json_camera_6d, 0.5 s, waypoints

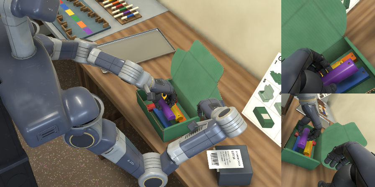R 213 92 1423, -2 51 86, -20 -85 50, 39, tips 15 20 124, 21 74 125, 4 74 126, -13 75 122, -27 77 110. L 90 46 1600, 7 70 71, -92 32 -23, 24, tips 15 -28 124, 21 -67 125, 4 -68 125, -12 -68 122, -27 -66 109. Base. Camera 1259, -3 -71 -70
{"right": {"position": [0.213, 0.092, 1.423], "rotation": [-0.980, 0.163, -0.115, -0.199, -0.846, 0.495], "gripper": 0.039, "thumb": [0.015, 0.020, 0.124], "index": [0.021, 0.074, 0.125], "middle": [0.004, 0.074, 0.126], "ring": [-0.013, 0.075, 0.122], "little": [-0.027, 0.077, 0.110]}, "left": {"position": [0.090, 0.046, 1.600], "rotation": [0.394, 0.636, -0.663, -0.917, 0.324, -0.234], "gripper": 0.024, "thumb": [0.015, -0.028, 0.124], "index": [0.021, -0.067, 0.125], "middle": [0.004, -0.068, 0.125], "ring": [-0.012, -0.068, 0.122], "little": [-0.027, -0.066, 0.109]}, "base": [0.000, 0.000, 0.000]}

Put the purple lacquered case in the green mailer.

{"right": {"position": [0.213, 0.092, 1.423], "rotation": [-0.980, 0.163, -0.114, -0.199, -0.845, 0.496], "gripper": 0.039, "thumb": [0.015, 0.019, 0.124], "index": [0.021, 0.073, 0.125], "middle": [0.004, 0.075, 0.126], "ring": [-0.013, 0.075, 0.121], "little": [-0.027, 0.077, 0.109]}, "left": {"position": [0.090, 0.058, 1.612], "rotation": [0.394, 0.637, -0.663, -0.917, 0.324, -0.233], "gripper": 0.009, "thumb": [0.017, -0.047, 0.118], "index": [0.020, -0.057, 0.122], "middle": [0.004, -0.061, 0.123], "ring": [-0.012, -0.066, 0.122], "little": [-0.028, -0.066, 0.109]}, "base": [0.000, 0.000, 0.000]}
